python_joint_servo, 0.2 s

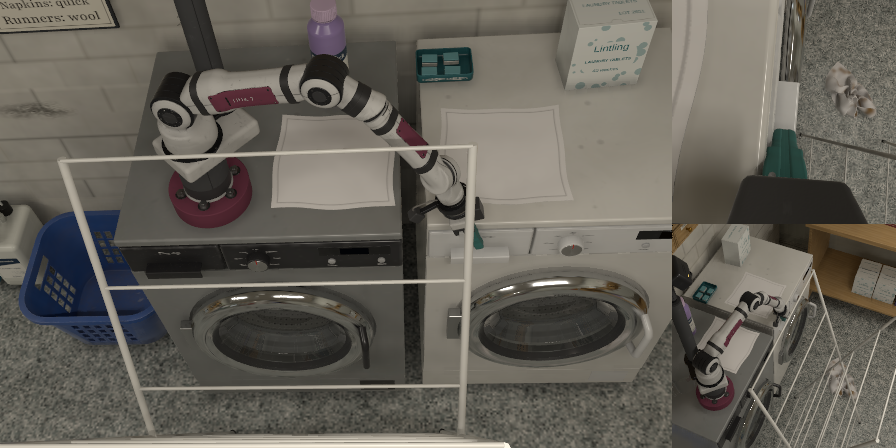R joints -32 66 76 8 22 -30, 466 317 804, 24 24 -94, 70 -71 0, 0. Camera 947 -393 2106, -46 34 -82, 69 72 -8
arm.servo_j([-0.563, 1.151, 1.327, 0.146, 0.381, -0.529])
arm.gripper.move(0.000)

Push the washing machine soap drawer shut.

arm.servo_j([-0.546, 1.121, 1.334, 0.134, 0.411, -0.547])
